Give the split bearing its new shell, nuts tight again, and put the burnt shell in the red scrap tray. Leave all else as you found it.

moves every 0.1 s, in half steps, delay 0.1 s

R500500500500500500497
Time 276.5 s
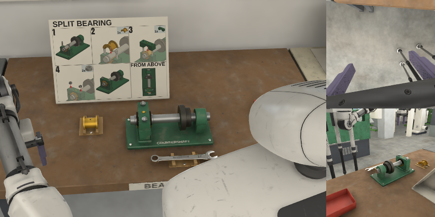C543 R420691401500600500592500538110e469650327

R505502504500502500500
R514508509500508500493
R523512514500512500500
R529514516500514500497
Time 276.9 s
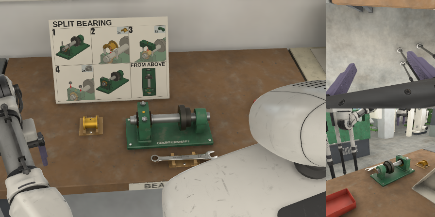C543 R422693402500600500594500534103e469651326

R532514519500516500500
R537518522500520500497e498504499
R540520526500522500500
R544522527500522500496
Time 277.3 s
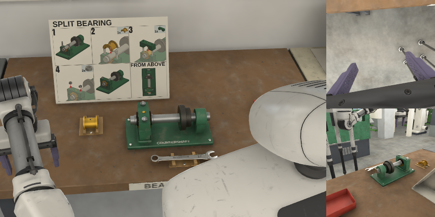C543 R429696406500600500597500523097e469652326

R546522527500522500500
R548522528501524498497e496506505
R549524531501526498500
R550526533500526500497
